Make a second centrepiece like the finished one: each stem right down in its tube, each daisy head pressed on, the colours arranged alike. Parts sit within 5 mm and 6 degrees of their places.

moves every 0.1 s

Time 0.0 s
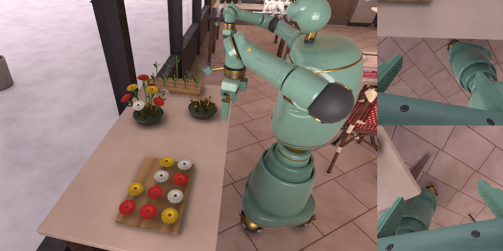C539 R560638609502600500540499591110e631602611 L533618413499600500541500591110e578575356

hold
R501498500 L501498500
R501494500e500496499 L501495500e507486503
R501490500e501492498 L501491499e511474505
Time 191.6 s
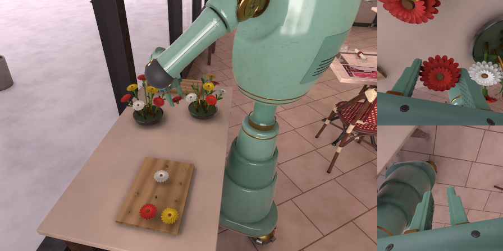C539 R600642560501600500570499572022e669562565 L485651478531595491565486575056e476583412

L509490558498492496500
L509488556498493496500
L509489553498493496500
L508493549499493496500
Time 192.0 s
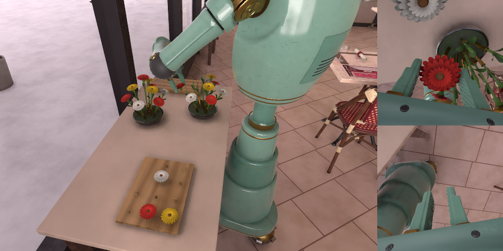C539 R600642560501600500570499572022e669562565 L488646501538592490556486582056e477586435

L508503537499494497500
L507514524499496499500e515508525
L508520510500498500500
L509521502501499500500
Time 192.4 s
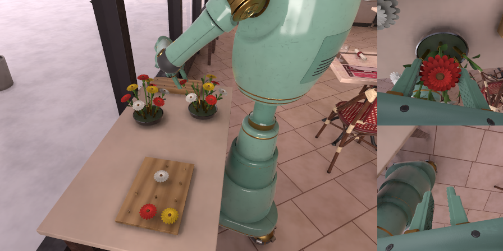C539 R600642560501600500570499572022e669562565 L492650513541591491550486585056e482589447

L506514498
hold
hold
L500500499
hold
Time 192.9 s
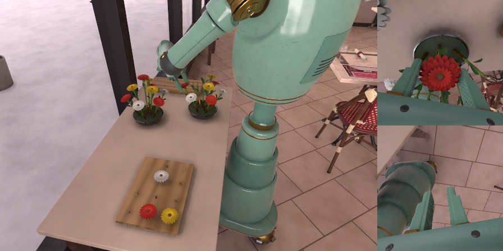C539 R600642560501600500570499572022e669562565 L493654513541591492550485585056e483590446

L501501499
L501502499
L501503499
L501504499
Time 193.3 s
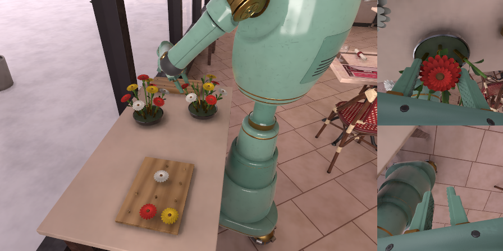C539 R600642560501600500570499572022e669562565 L493655512541591492550485585056e484591446

L502504499
L502504499
L503505498
L503506498
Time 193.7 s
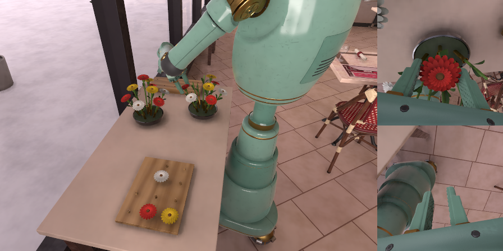C539 R600642560501600500570499572022e669562565 L494656512541591492550485585056e484591446

L503507498
L503507499
hold
hold
hold
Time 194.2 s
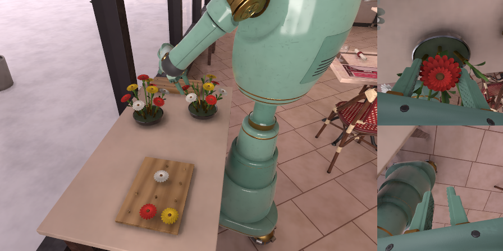C539 R600642560501600500570499572022e669562565 L494657512541591492550485585056e485591447

L501503499499500500515
L501502499499500500513
L500500499
L499497499
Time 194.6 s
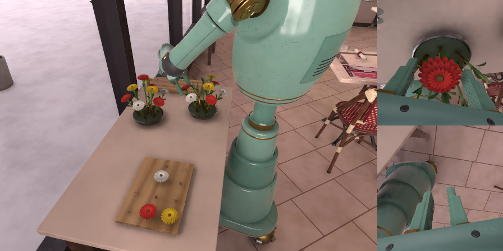C539 R600642560501600500570499572022e669562565 L494658512541591491550485585069e485592447

L499497499
L499496499
L495489501
L491481501
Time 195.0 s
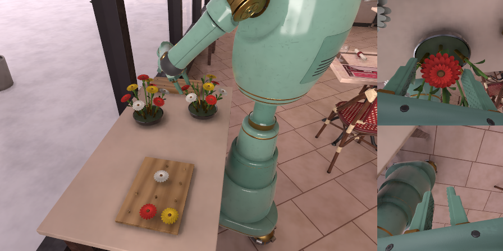C539 R600642560501600500570499572022e669562565 L493654512541591492550485585069e484591446

L490473501500500501500
L492471497
L492481483501500502500
L492496466501500503500
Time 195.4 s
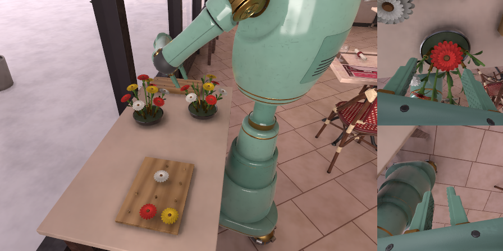C539 R600642560501600499570499572022e669562565 L489645508538592492550486585069e478587442

L492507452501500505500
L493511446501500505500e497500446
L493513443501500505500e500497444
L493512443500500505500e501491446
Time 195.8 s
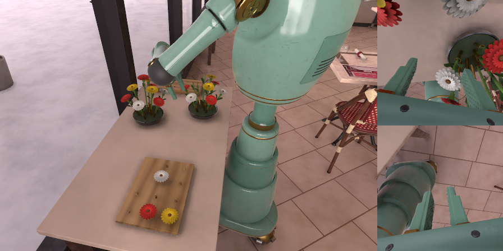C539 R600642560501600500570499572022e669562565 L486650486531595494551488585069e477586420

L492512444500500505500
L491512446501500505500
L491512447501500505500
L491511445501500505500
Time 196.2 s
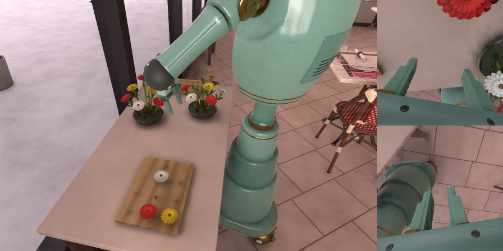C539 R600642560501600500570499572022e669562565 L482655463524597496552491585069e477579400

L491510445501500505500
L491510446501500505500
L491510448501500506500
L491511447500500506500
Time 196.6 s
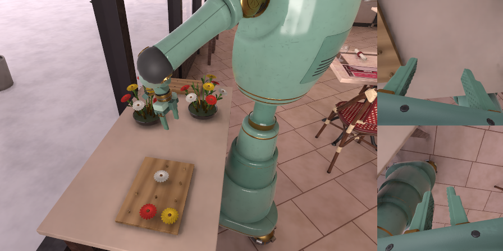C539 R600642560501600500570499572022e669562565 L479659441516599497553494585069e477565385

L493511447501500505500
L494511446501500505500
L492511446501500506500
L491511446501500506500
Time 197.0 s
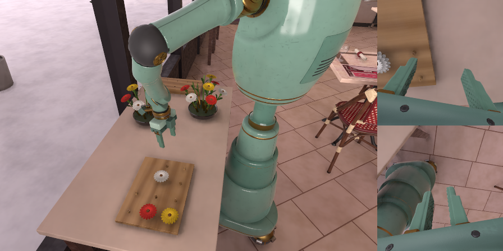C539 R600642560501600500570499572022e669562565 L476664418508600499553497585069e475550380

L492511445501500505500
L494512445501500505500
L493514447501500505500
L493516451501500504500
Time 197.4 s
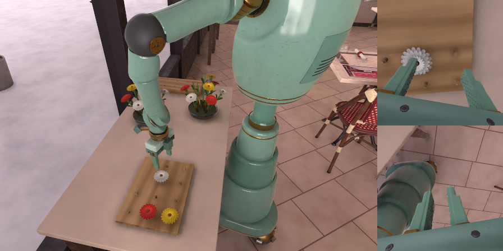C539 R600642560501600500570499572022e669562565 L472669396501600500553499585069e474544379

L496517465500500503500
L498516480
L499510492
hold
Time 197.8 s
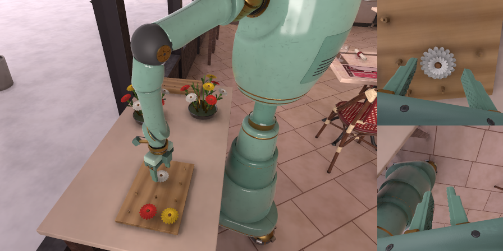C539 R600642560501600500570499572022e669562565 L472674388499600500553500584069e477549377

hold
hold
L499507499
L498515497500499500497
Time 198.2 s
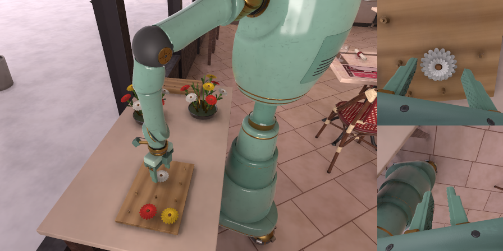C539 R600642560501600500570499572022e669562565 L471676388499600500553501585067e478550376

L498518498501499500507
L499516500
L500510500
L500503500
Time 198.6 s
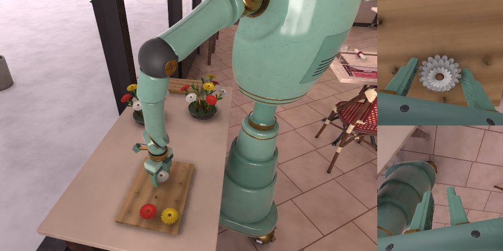C539 R600642560501600500570499572022e669562565 L471682388499600501553500585066e480557376

hold
L500499500499500500483
hold
L500500500
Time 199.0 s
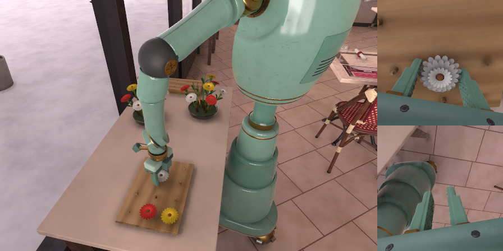C539 R600642560501600500570499572022e669562565 L471682388499600500553500585056e480557376

hold
hold
L500500500500500500490
hold
hold
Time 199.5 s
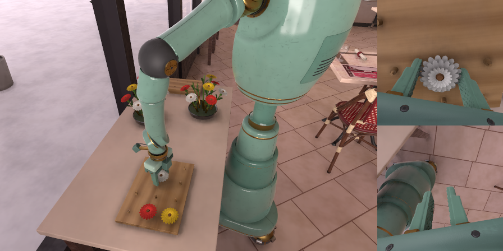C539 R600642560501600500570499572022e669562565 L471682388499600500553500585056e480557376

L500491499
L499483501
L495478511
L491477524499500499500
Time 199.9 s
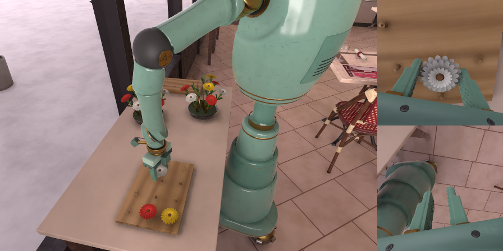C539 R600642560501600500570499572022e669562565 L469675390499600500553501585056e478551377

L489480536497500499500
L491483545496500499500
L499485550496500499500
L506485552497500498500
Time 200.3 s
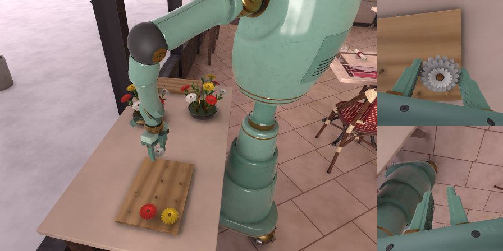C539 R600642560501600500570499572022e669562565 L467668409501600494553505585056e475549380

L510485553497500498500
L510484552496500498500
L510484551496500499500
L510485549496501499500
